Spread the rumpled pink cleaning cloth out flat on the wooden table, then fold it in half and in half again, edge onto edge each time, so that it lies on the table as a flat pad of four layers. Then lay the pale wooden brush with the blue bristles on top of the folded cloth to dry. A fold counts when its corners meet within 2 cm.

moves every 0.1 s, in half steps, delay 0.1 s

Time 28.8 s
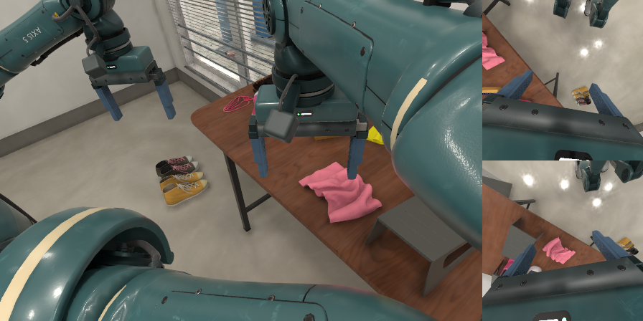C542 R512575322500600501402500519110e520521247 L439570369500600500402500519110e368540367

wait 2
R504502501502500502500
R513504506505502505500
R522506509507502509500e515530494
R530508512510502513500e523544494
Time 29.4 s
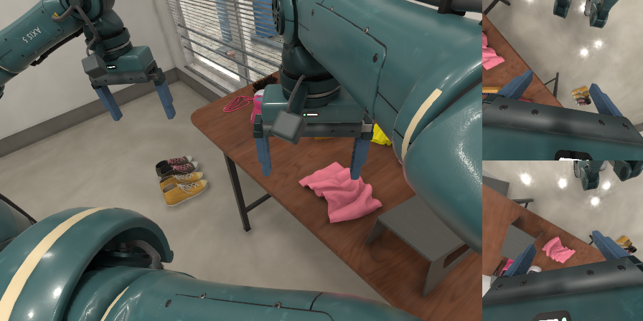C542 R513575323498600503402497520110e520522246 L439570369500600500402500519110e368540367

R535514517510500515500e528552496
R540522522513500516500e530562499
R540532526513500518500e531568505
R541538532513496520500e532574513
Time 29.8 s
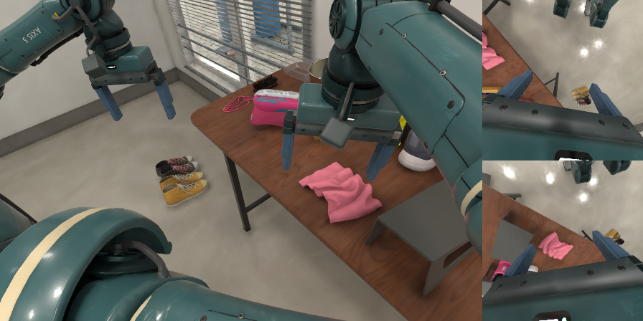C542 R521579327486598512403484520110e526533245 L439570369500600500402500519110e368540367

R539548541513494520500e533578527
R534556549511490519500e530578538
R525562559508486515500e529576554
R514564567506482513500e527568569
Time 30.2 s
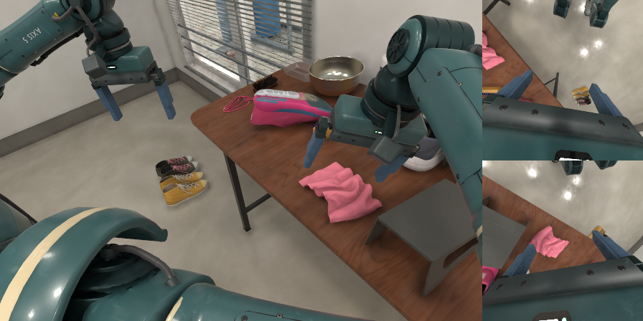C542 R529590336471594519406468512110e533550251 L439570369500600500402500519110e368540367

R503562574505478509500
R496558580503476504500e512548589 Le500502500
R491552584500474498500e507534596
R487538585501472492500e501514601
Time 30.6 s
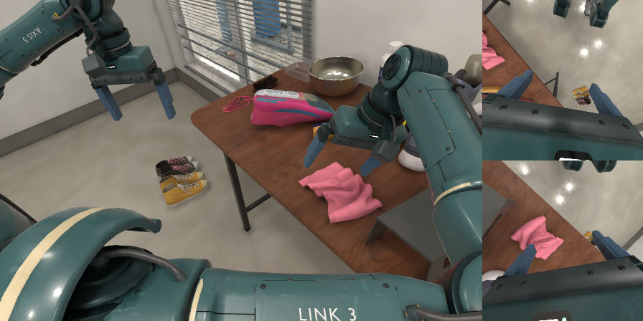C542 R530604352462591515407463495110e537563268 L439570369500600500402500519110e368541367

R486530581500470486500e495500596
R492516578499472480500e488488595
R495504574499474478500e481476588 Le500500500
R500494565498476476500e478466578 Le502500500
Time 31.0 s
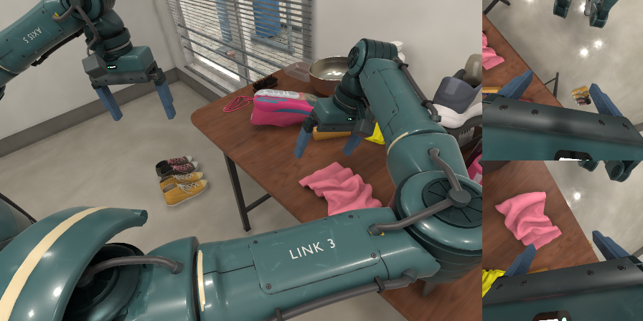C542 R527609369470595506407472475110e536564289 L439570369500600500402500519110e368541367

R507484558498478474500e476464566
R510476549498482474500e475462559
R512472541498486476500e476464544
R513472532501488478500e481466533
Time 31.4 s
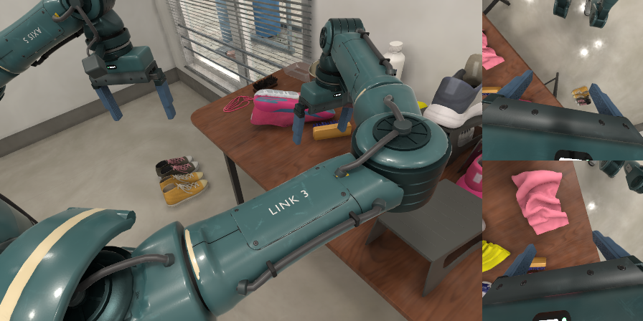C542 R529605381488599501409489461110e531556304 L439570369500600500402500519110e368541367

R512476524499490482500e483474523
R509480517500494486500e487478518
R505488509
hold
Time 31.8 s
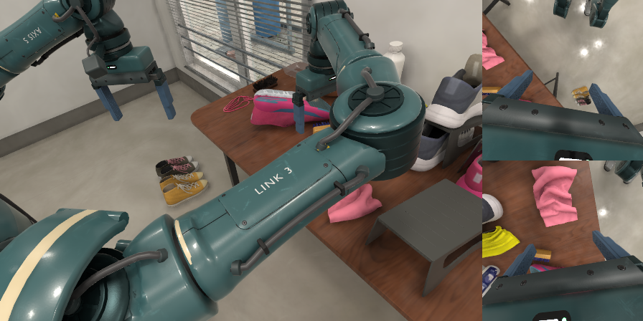C542 R531600386500600500410500456110e527550311 L439570369500600500402500519110e368541367

R500500500500500500500
hold
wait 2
R500508500e500508500 L500508500e500506500
R500524500e500522500 L500524500e500520500
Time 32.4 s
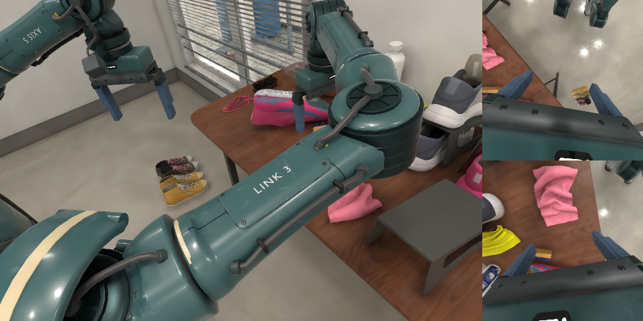C542 R531600386500600500410500456110e527550311 L439570369500600500402500519110e368541367

R500540500e500536500 L500538500e498536500
R500550500e500546500 L500550500e498546502
R500550500e502546500 L500552500e498548502
R500544500e500542500 L500546500e498542500
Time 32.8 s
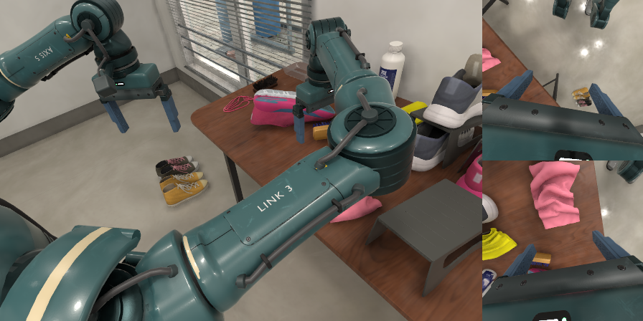C542 R531609386500600500410500456110e527557311 L439579369500600500402500519110e368548367

R500542500e500542500 L500542500e500542500
R500540500e500540500 L500538500e500540500
R500538500e500538500 L500538500e500540500
R500540500e500540500 L500538500e500540500
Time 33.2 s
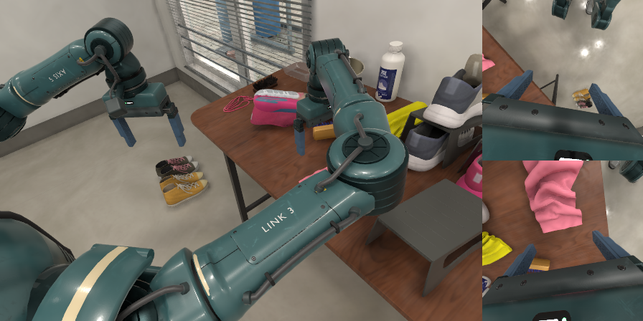C542 R531618386500600500410500456110e527566311 L439589369500600500402500519110e368557368

R500538500e500540500 L500536500e500538500
R500528500e500534500 L500528500e502532498
Re498520500 Le502518498
hold
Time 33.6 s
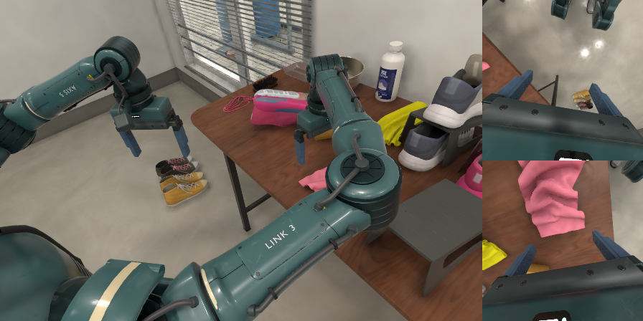C542 R531625386500600500410500456110e527574311 L439595369500600500402500519110e368565367

R500498500
hold
hold
R500514502500500500494
R502528502500500500483
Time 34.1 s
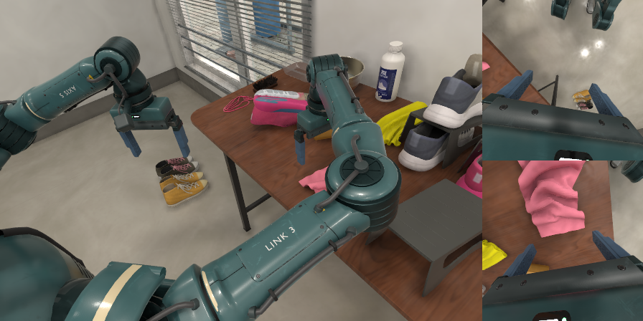C542 R531625386500600500410500456110e527575311 L439595369500600500402500519110e368565367

R503544504
R503552504500500500487
R501552504
R501546504500500500497
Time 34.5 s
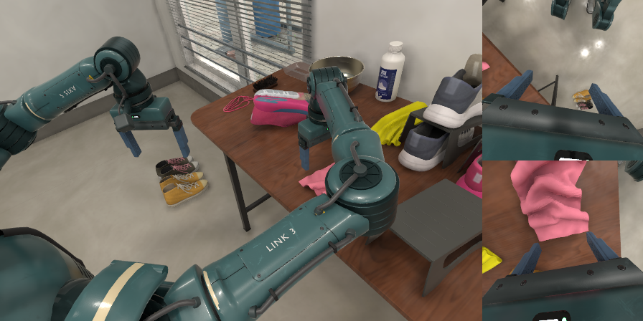C542 R532633387500600500410500456088e527578312 L439595369500600500402500519110e368565367

R500536502
R500526500
R500514500
R500506500
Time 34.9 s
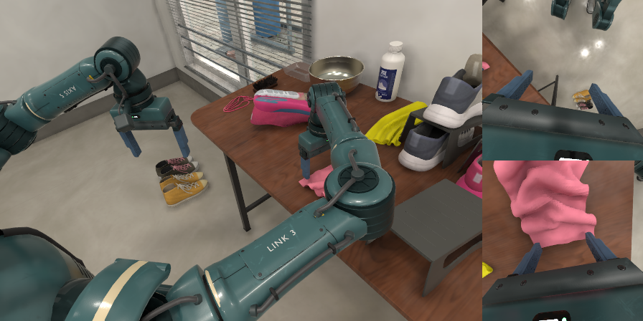C542 R532641387500600500410500455085e527581312 L439595369500600500402500519110e368565367

hold
hold
hold
R500506500
R500512500
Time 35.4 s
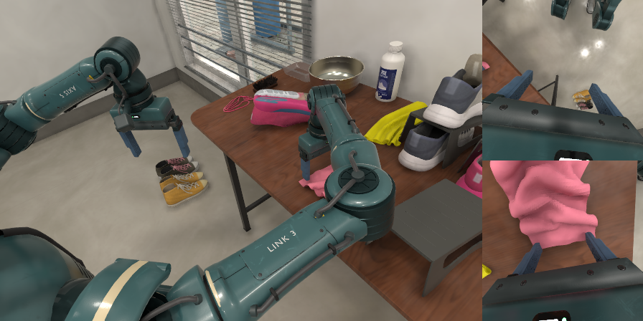C542 R532642387500600500410500455085e527582312 L439595369500600500402500519110e368565367

R500512500
R498506502
R498504502
R496504503
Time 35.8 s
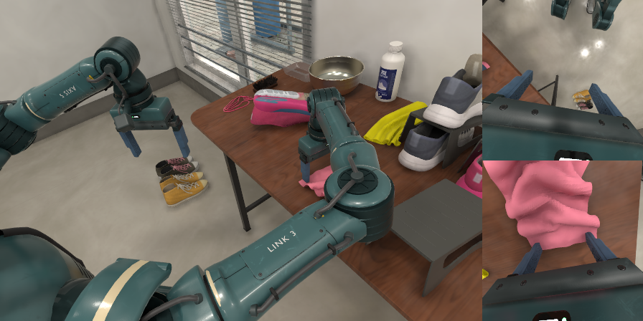C542 R532644387500600500410500455085e527582312 L439595369500600500402500519110e368565367

R487504510500498500500
R474506518500494500500
R467506523500494500500
R465506526500494500500
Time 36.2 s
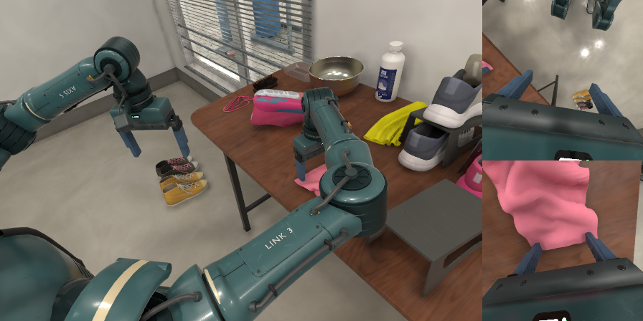C542 R528644390500600500412500453085e526583314 L439595369500600500402500519110e368565367

R464506528500494500500
R464506528500494500500
R464506526500492500500
R462506526500492502500
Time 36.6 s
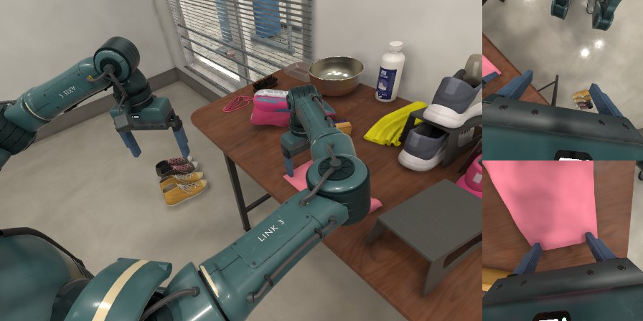C542 R521645396501600500414501450085e522583320 L439595368500600500402500519110e368565367

R462506528500494502500
R464506528498494500500
R464506528498494500500
R462506526500494500500
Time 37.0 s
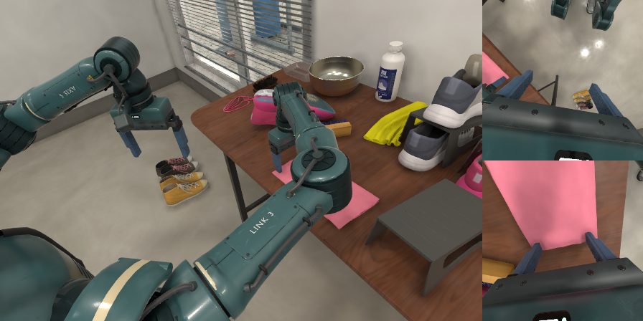C542 R513645402501600500416501445085e517584326 L439595368500600500402500519110e368565367

R462506526500492502500
R464506528500492502500
R464506528500494500500
R464506528500494500500
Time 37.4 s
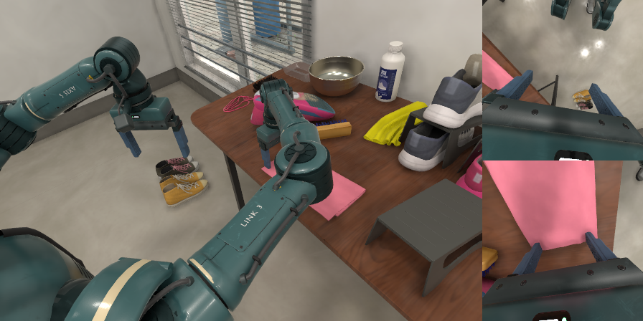C542 R505645407500600501419501442085e512584332 L439595368500600500402500519110e368565367

R465506526498494500500
R471506521498494502500
R482506513
hold
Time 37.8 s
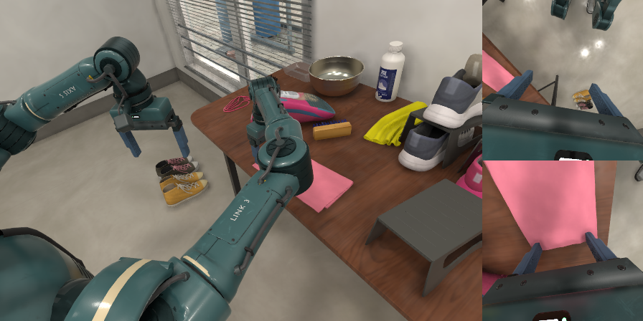C542 R499645412500600500421500439085e505585337 L439595368500600500402500519110e368565367

hold
hold
R505488491500508500500 L511510508504504497500e502494498
R507468483500518500497 L521522519508506497497e503486493
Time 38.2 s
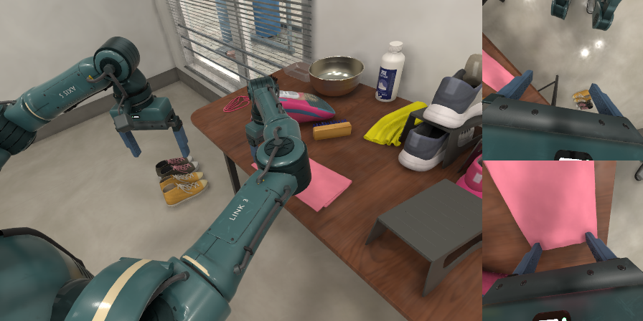C542 R499644412500600500421500439085e504585338 L440595369500600500402500519110e368565367

R516456471500526500500 L532530525509510495500e507482491
R519454463500532500494 L537536531513514492490e511490494
R524468456498536500500 L539538532515516492500
R525486450498538500493 L537538531517516489490
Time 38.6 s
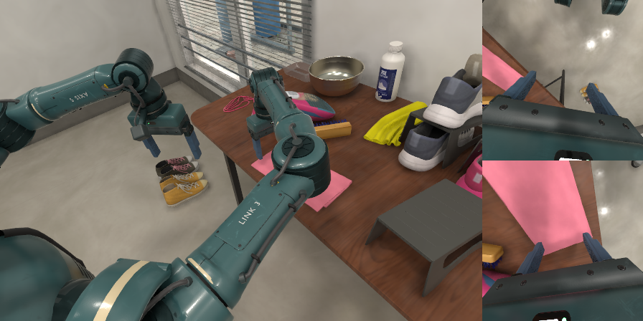C542 R502636406501600501410501457076e511581332 L447602374505600508404503528098e370563366

R527496449500538500500 L535536531517516489500
R526496447500538500494 L535534529517516491489
R526496447498538500500 L537534529517516491500
R526498447498538502493 L537536529517516489489
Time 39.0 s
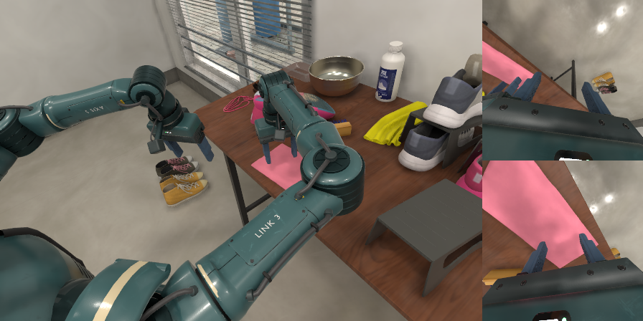C542 R507634395501600500401501484063e520580322 L455610381513597519408505540078e372566366

R526498447500536502500e533494450 L535536529517516489500
R526498447500538500493 L535536529517516489490
R526498447498538500500 L535534529517516491500
R526500447498536500493 L537534529517516491490
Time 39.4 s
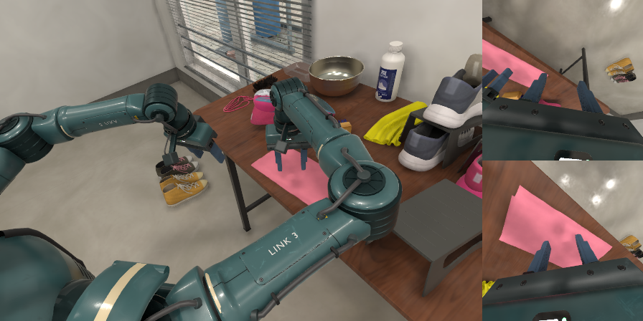C542 R513634383500600501401500512049e528579311 L462618387523593528414506551059e374571367

R526498447498538500500 L537536529517516489500
R526498447500538500494 L535536529517516489489
R526498447500538500500 L535536529517516491500
R526498447498536500493 L537534529517518491489
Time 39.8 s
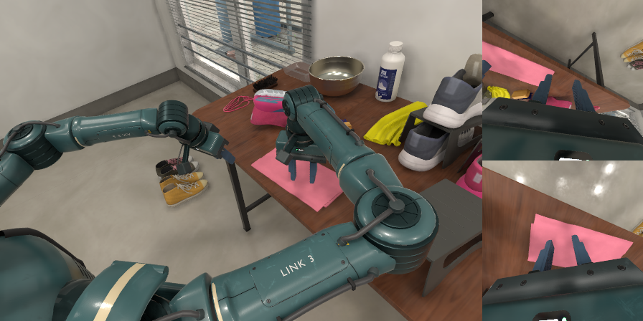C542 R518633372500600501408500539036e533580299 L470625393533587536421505561039e376577367

R526498447498536500500 L535536531517518489500
R525502452500536500497 L535536529515516490496
R520516460500536500500 L537540529515514492500
R514530474498534500500 L535540529515514492500
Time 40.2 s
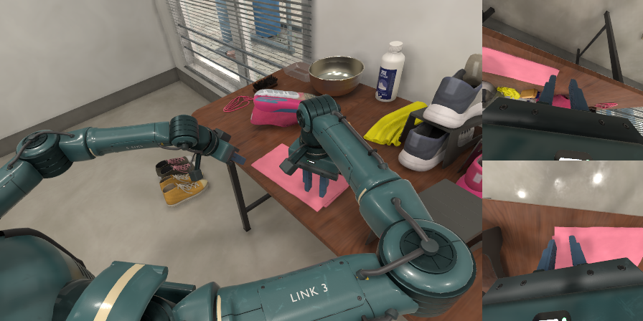C542 R524634361500600501422500563026e536582288 L478633400544580540430503571026e379583366

R506540487498528500500 L528538524513512492500
R501538496500520500500 L521532517509508495500
R500524498500510500500 L512518510506504497500
R500508500
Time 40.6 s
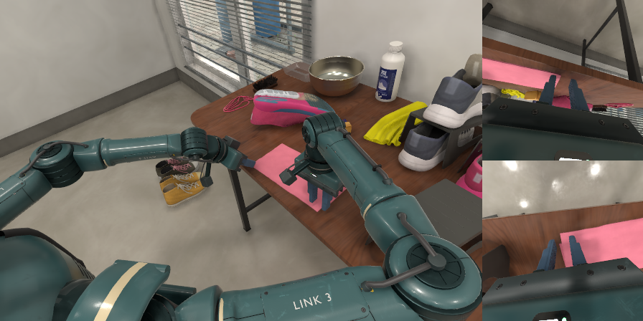C542 R525641359500600500435500576026e537584284 L484641404551575543435500576026e383589365

hold
hold
R500502500
R500510500 L509504503
R502518498 L517510505498500498500
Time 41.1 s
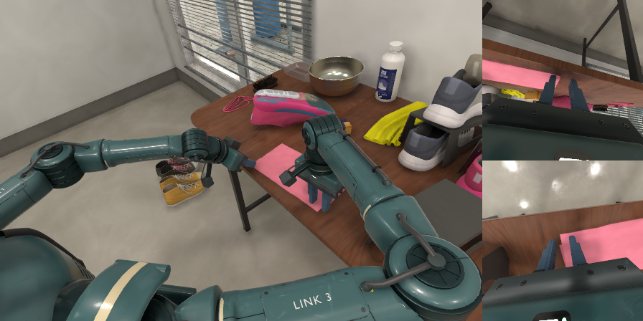C542 R525642359500600500435500576026e537584284 L484641405551574544435499576026e383590365

R502522498500502500500 L519512505
R500520498 L513510506
R500518500 L506510501
R500516500
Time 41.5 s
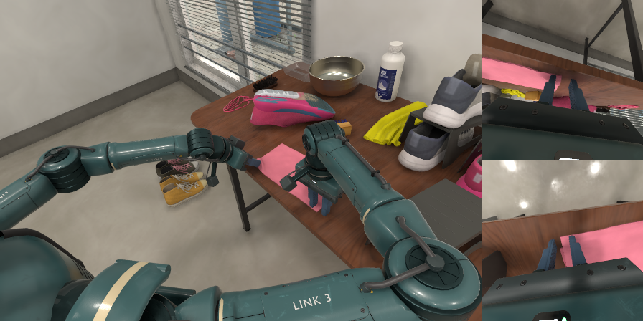C542 R525645358500600501436500577026e537585284 L487642406552574543436501576026e387592362

R500514500
R500510500 L502510498
R498508500
hold
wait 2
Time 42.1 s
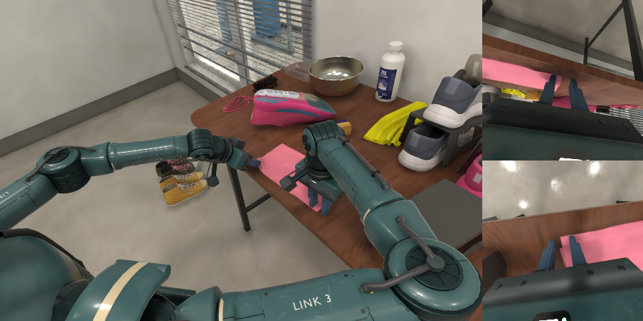C542 R525645358500600501436500577025e537585284 L487642406552574543435501576026e387592362

R498508502498498500495 L504510497500502502495
L503512495501502504500
R498508502496500501495 L503512495499502504492
L504512497499500504500
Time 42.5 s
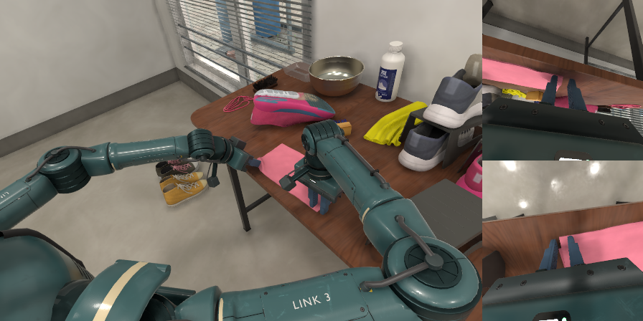C542 R525645359500600501435500576017e537585284 L488642405552574543436500577017e387592362

R498508502498500500494 L502512498499498504495
R497508505 L504512497
R498510502498500500497 L502512500500500502496
R497510505 L504512497
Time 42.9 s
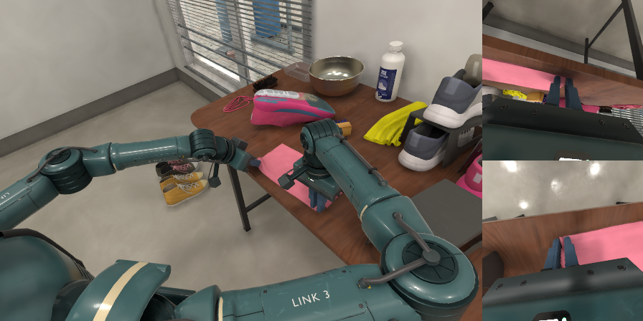C542 R524645360500600500436500576005e536585286 L489642404551574543436500577007e388592361

R498508502 L500512500500500502495
R498508502 L502512498
R497508505
L500512500
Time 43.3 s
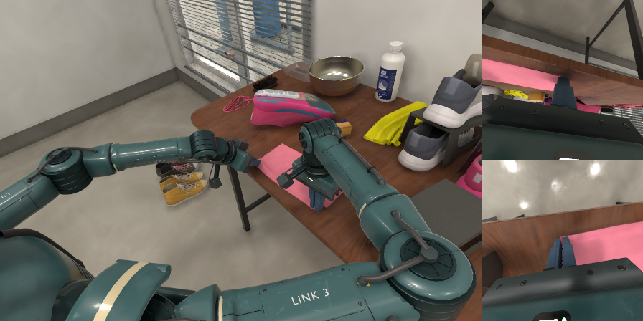C542 R524645360500600500436500577004e536585286 L489642403552574543436500577000e389592361

hold
hold
L498506498498500502514
L496498499498498502516
L494494503496498499500
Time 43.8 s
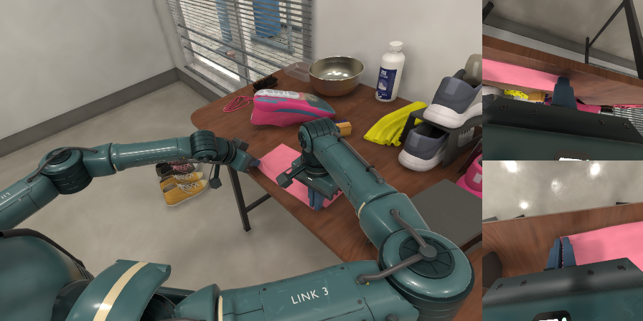C542 R523645360500600500436500577004e536585287 L489642403552574543436499577002e388592361

L495490509495500495517
L494492515497500494500
L496496513497498494500
hold
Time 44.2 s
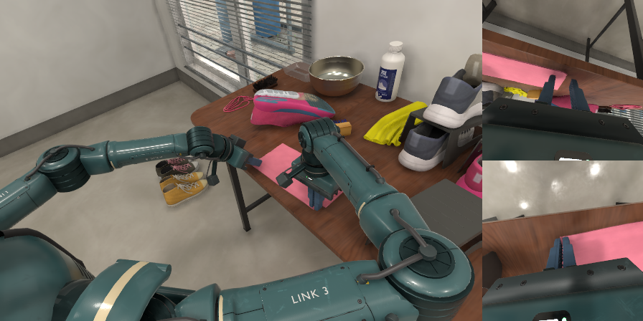C542 R523645360500600499436500577004e536585287 L488640405553574541436503577028e387591362

L498500502498500498500
hold
hold
hold
